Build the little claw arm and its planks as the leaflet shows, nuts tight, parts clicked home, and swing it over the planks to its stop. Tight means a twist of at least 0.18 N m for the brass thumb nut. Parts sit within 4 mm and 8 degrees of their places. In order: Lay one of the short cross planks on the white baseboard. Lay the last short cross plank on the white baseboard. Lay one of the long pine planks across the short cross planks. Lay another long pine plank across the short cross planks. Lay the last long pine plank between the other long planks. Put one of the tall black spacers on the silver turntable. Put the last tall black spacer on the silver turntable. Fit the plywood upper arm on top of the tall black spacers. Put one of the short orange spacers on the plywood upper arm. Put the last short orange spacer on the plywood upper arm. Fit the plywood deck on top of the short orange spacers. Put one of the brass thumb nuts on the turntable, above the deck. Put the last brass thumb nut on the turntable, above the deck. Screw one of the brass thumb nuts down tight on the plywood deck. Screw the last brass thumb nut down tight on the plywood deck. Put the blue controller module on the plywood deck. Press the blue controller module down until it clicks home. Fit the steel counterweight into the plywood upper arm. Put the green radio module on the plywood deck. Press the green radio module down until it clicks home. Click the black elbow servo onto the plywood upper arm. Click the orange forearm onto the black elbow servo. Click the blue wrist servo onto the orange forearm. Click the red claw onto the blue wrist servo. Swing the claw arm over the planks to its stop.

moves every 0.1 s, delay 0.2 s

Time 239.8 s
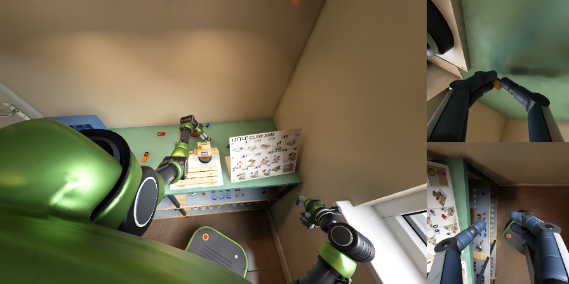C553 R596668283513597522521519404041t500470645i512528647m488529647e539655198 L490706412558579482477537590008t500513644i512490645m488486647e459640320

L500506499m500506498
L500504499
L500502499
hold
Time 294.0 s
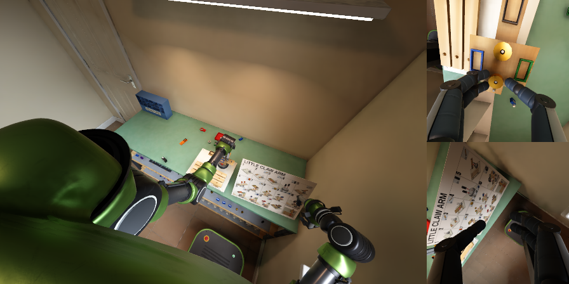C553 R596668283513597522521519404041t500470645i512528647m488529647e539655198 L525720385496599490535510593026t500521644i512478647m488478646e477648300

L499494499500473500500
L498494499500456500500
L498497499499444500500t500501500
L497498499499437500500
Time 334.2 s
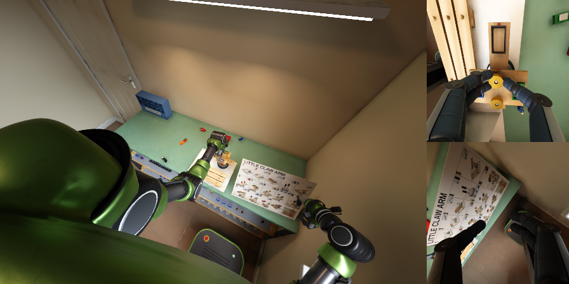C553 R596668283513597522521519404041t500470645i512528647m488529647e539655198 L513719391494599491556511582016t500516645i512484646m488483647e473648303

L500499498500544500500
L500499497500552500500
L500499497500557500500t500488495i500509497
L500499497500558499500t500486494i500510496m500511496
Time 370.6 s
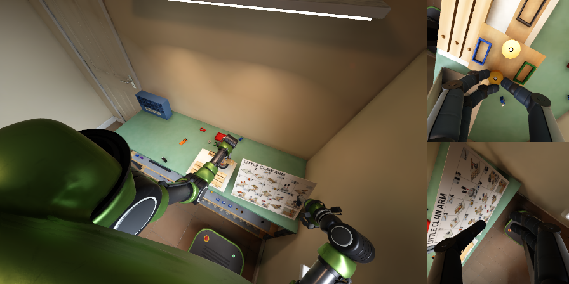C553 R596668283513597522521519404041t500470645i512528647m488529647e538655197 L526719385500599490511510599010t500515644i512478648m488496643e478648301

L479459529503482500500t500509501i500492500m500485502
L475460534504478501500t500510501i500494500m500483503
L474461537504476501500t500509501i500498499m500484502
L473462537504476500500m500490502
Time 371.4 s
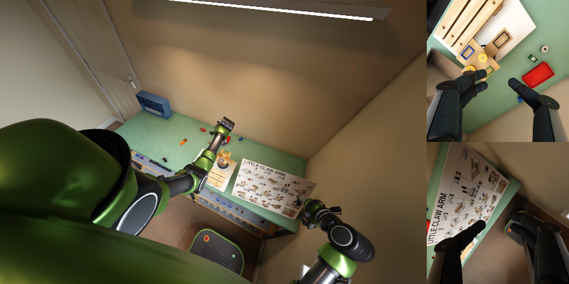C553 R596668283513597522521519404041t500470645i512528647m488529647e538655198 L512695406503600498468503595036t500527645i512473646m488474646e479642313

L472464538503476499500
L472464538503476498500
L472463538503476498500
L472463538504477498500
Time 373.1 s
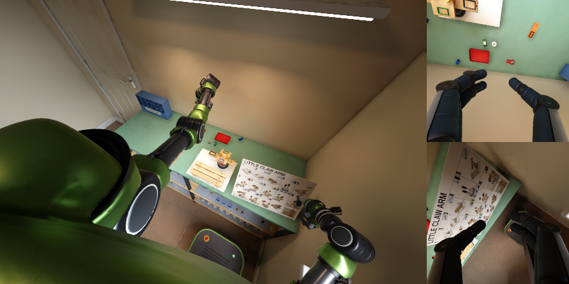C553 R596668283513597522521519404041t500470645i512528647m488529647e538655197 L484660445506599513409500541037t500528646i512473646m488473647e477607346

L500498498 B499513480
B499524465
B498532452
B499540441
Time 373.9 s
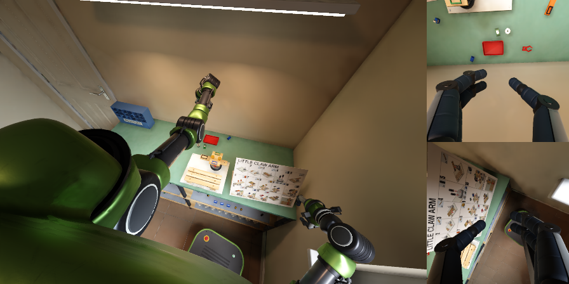C553 R596668283513597522521519404041t500470645i512528647m488529647e539655198 L484659445506599513409500541037t500528646i512473646m488473647e477607347

B500548428
B499544434
B499538443
B499531454
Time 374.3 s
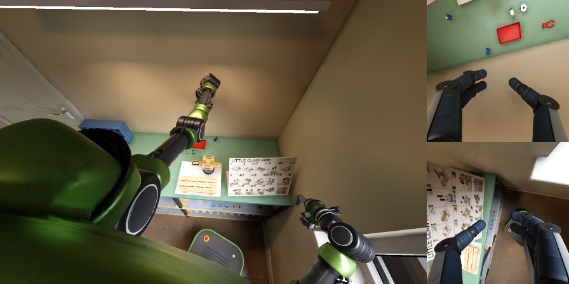C553 R597668283513597522521519404041t500470645i512528647m488529647e539655197 L485660445506599513409500541037t500528646i512473646m488473647e477607346

B499521468
B499511482
hold
hold
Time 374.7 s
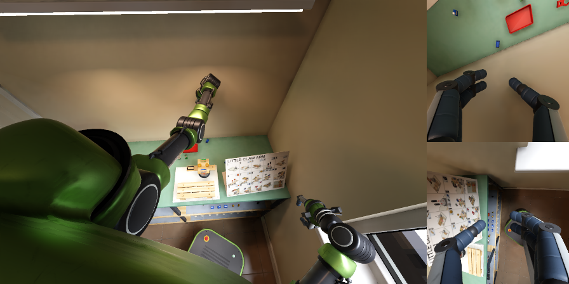C553 R597668283513597522521519404041t500470645i512528647m488529647e540655197 L485660445506599513409500541037t500528646i512473646m488473647e478607345

hold
hold
hold
hold
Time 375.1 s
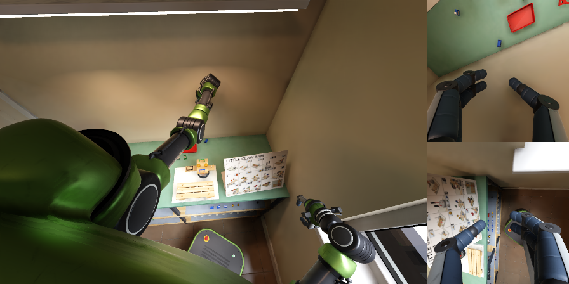C553 R596668283513597522521519404041t500470645i512528647m488529647e538655198 L484659445506599513409500541037t500528646i512473646m488473647e476607346

hold
hold
hold
hold
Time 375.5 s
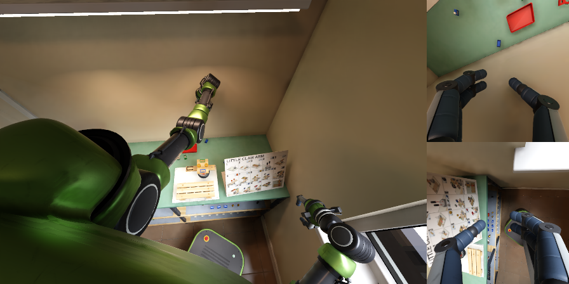C553 R596668283513597522521519404041t500470645i512528647m488529647e539655197 L484660445506599513409500541037t500528646i512473646m488473647e477607346

L500499498
R500503499e501504501 L499502498e500501501
R499507499e501508501 L499507498e500505501
R499513499e501514501 L499512498e501511501
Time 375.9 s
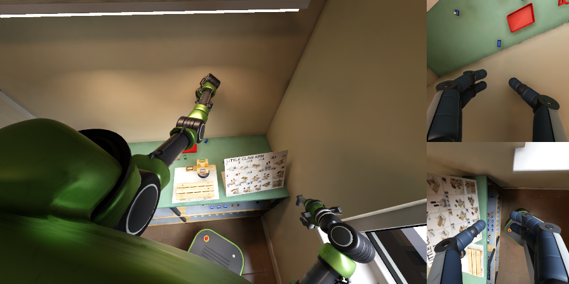C553 R596668283513597522521519404041t500470645i512528647m488529647e538655197 L484660445506599513409500541037t500528646i512473646m488473647e476607346

R500517499e502519501 L500516498e501515501
R500522498e502523501 L500521498e501519501
R501526498e501525501 L501525498e501522501
R500530498e500526499 L500529499e501523501
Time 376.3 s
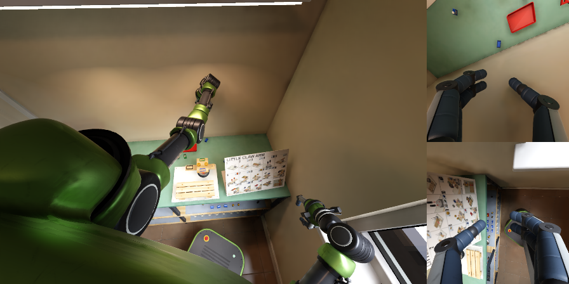C553 R596668283513597522521519404041t500470645i512528647m488529647e539654197 L484660445506599513409500541037t500528646i512473646m488473647e477606346

R500530499e500526499 L500530499e501524501
R500530499e500526500 L500529499e500524501
R500527499e501526501 L500526498e500524501
R500526499e501526501 L500525498e501524501
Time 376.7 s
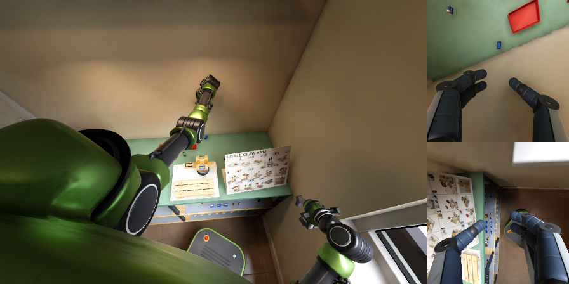C553 R596669283513597522521519404041t500470645i512528647m488529647e538653197 L484661445506599513409500541037t500528646i512473646m488473647e477606346

R500524499e502526502 L500523498e500523501
R500525499e502526501 L500524498e500523501
R500524499e502526502 L500523498e500523501
R500525499e501526501 L500524498e500523501
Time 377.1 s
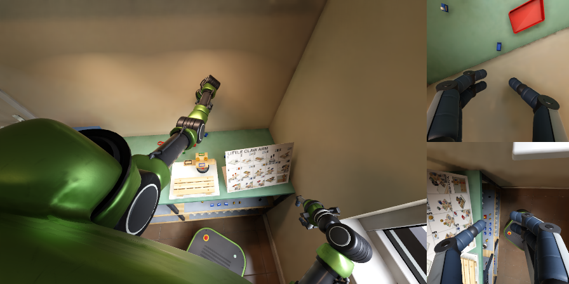C553 R596670283513597522521519404041t500470645i512528647m488529647e538654197 L484661445506599513409500541037t500528646i512473646m488473647e477607346

R500525498e501526501 L500524499e500523501
R500524498e501527501 L500524499e500523501
R500526498e501527501 L500525499e500524501
R500525499e502527502 L499524498e500525501
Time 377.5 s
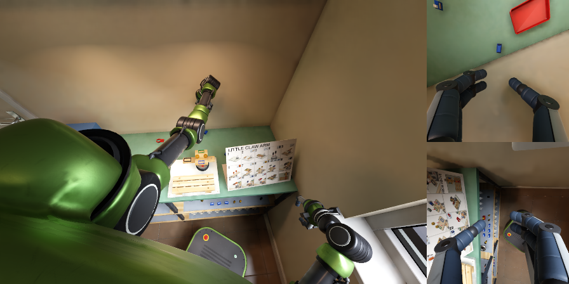C553 R596669283513597522521519404041t500470645i512528647m488529647e538654197 L484661445506599513409500541037t500528646i512473646m488473647e477607346

R500527499e501527501 L499526498e500524501
R500526499e502527501 L500525498e500524501
R500525499e502527501 L500525498e501524501
R500526499e501527501 L500525498e501524501
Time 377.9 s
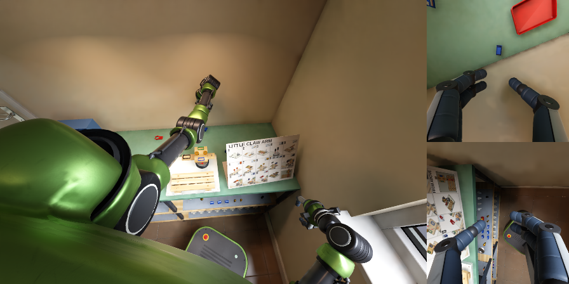C553 R596670283513597522521519404041t500470645i512528647m488529647e538654197 L484661445506599513409500541037t500528646i512473646m488473647e477607346

R500525499e502527501 L500524498e500524501
R500526499e501527501 L500525499e500524501
R500526499e501527501 L500525499e500524501
R500527499e501527501 L500526499e500524501
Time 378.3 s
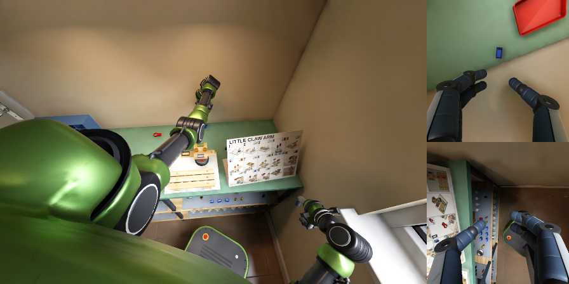C553 R596669283513597522521519404041t500470645i512528647m488529647e538654197 L484661445506599513409500541037t500528646i512473646m488473647e477607346

R500526499e501527501 L500525498e500524501
R500525499e501527501 L500524498e500524501
R500525499e501526501 L500525498e500524501
R500525499e501526501 L500524499e500523501
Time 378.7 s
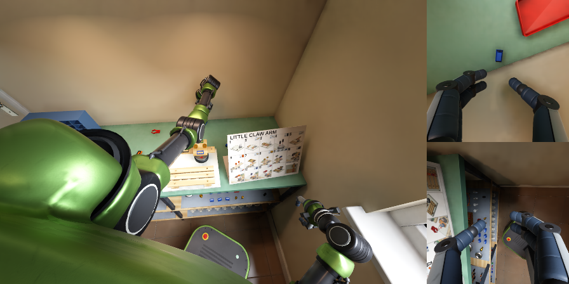C553 R596669283513597522521519404041t500470645i512528647m488529647e538654197 L484661445506599513409500541037t500528646i512473646m488473647e477607346

R500525499e501526501 L500524499e500523501
R500525499e501526501 L500523499e500524501
R500525499e501526501 L499524498e500524501
R500525499e501526501 L500524498e500524501
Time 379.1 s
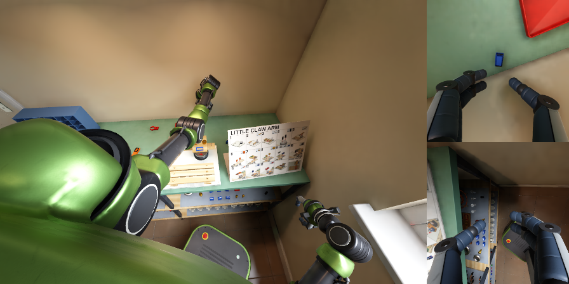C553 R596669283513597522521519404041t500470645i512528647m488529647e538654197 L484661445506599513409500541037t500528646i512473646m488473647e477607346

R500523499e502526502 L500523498e500524501
R500520499e503527503 L500519499e501523501
R500515499e503523503 L500514499e500519501
R500510499e503516503 L500509499e500512501
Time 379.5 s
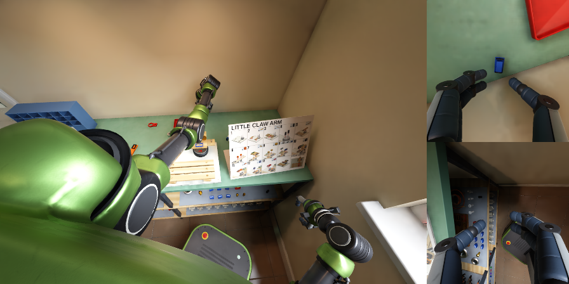C553 R596669283513597522521519404041t500470645i512528647m488529647e538654197 L484661445506599513409500541037t500528646i512473646m488473647e477607346

hold
hold
hold
L498511498
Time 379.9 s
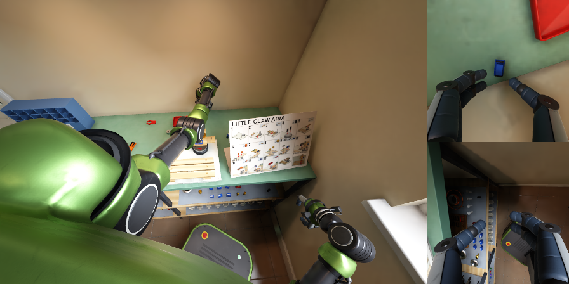C553 R596667283513597522521519404041t500470645i512528647m488529647e539655198 L484659445506599513409500541037t500528646i512473646m488473647e477607346

L497521498
L497526498499500500500
L498522498
L499517499
L499513498
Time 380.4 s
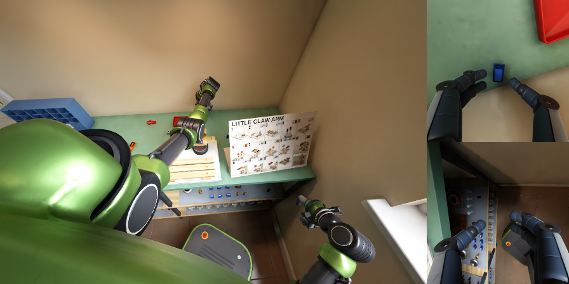C553 R596668283513597522521519404041t500470645i512528647m488529647e539655198 L484666445506599512409500541037t500528646i512473646m488473647e476607347

L500508499
L500503498
hold
Lt500495500i500503501m500504500
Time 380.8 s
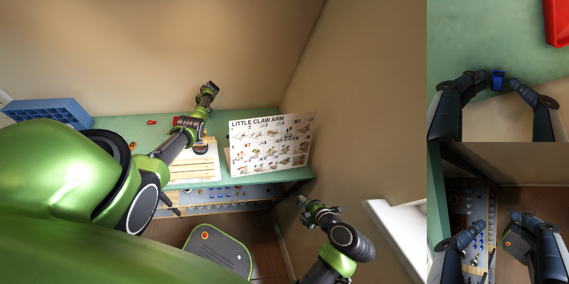C553 R596668283513597522521519404041t500470645i512528647m488529647e539655198 L484670445506599512409500541037t500528646i512473646m488473647e476606347

R500500499 Li500504501m500505500
Lt500495500m500505500
Lt500495500i500505500m500505500
Lt500495500i500506500m500505500
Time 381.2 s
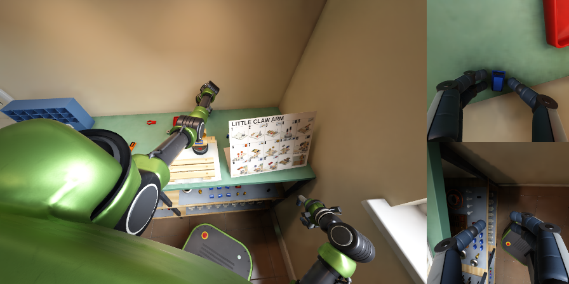C553 R596668283513597522521519404041t500470645i512528647m488529647e539655198 L484670445506599512409501541031t500524646i512474647m488477647e476606347

Lt500495500m500505500
Lt500495500i500506500m500505500
Lt500495500i500506500m500505500
Lt500500499i500506500m500501500
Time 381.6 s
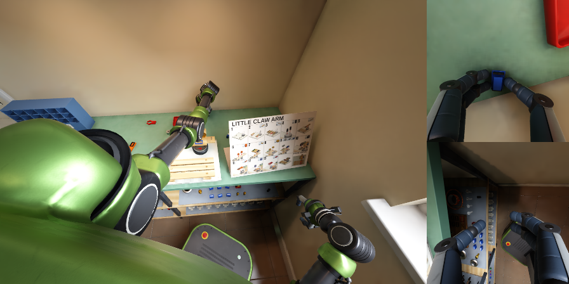C553 R596668283513597522521519404041t500470645i512528647m488529647e539655198 L484670445506599512409501541022t500519646i512478647m488482647e476606347

Li500503500
Lt500495498i500503499m500504498
Lt500491497i500504498m500507497
Lt500489497i500506498m500508498
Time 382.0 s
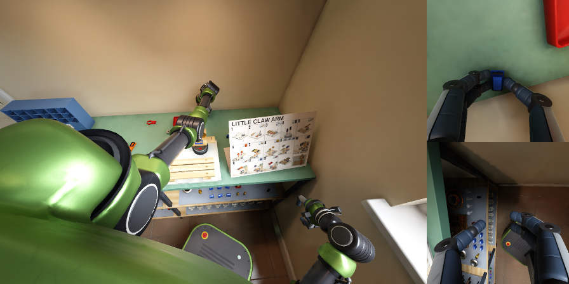C553 R596668283513597522521519404041t500470645i512528647m488529647e539655198 L484670445506599512409501541020t500519645i512480647m488482647e476606347

Li500507498m500508498
hold
hold
L498489492
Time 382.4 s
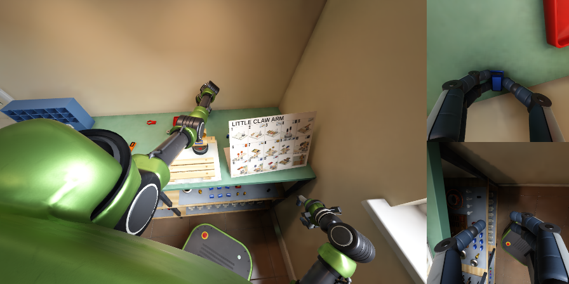C553 R596668283513597522521519404041t500470645i512528647m488529647e539655198 L484670445506599512409501541017t500516645i512480646m488483647e476606347

L497478483
L495470467
L494471454i500506498m500506498
L493477450
